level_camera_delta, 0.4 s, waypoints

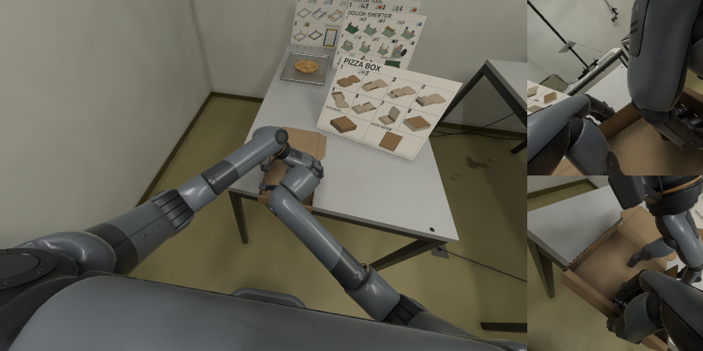R 79 621 312, -8 95 -29, 22 30 93, 5, tips 16 43 122, 25 63 123, 6 64 122, -14 64 120. L 147 613 424, 22 97 -3, -96 23 16, 96, tips 17 10 121, 28 -100 125, 6 -107 125, -18 -107 121. Base. Camera 1363, 0 81 58, 100 0 0

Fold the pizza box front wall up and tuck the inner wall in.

R501503498501500499496t504524489i499491498m500498500r500499500 L500478504499500500496t499501501i500509502r500500500
